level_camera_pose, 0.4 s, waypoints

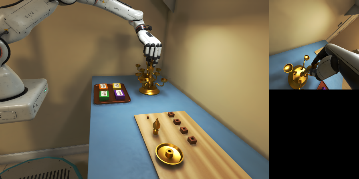R 114 208 900, 3 100 -4, 64 -5 -77, 3, tips 23 48 176, 23 81 178, 9 64 89, -14 61 80, -31 60 72. Base. Camera 392, 2 39 92, 100 -5 0
R529552475503600496564495423003t500500500i500500500m500500500r500500500l500500500 B500500500

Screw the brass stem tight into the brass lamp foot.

R528552476503600496564495423000t502516495i502484494l501500500
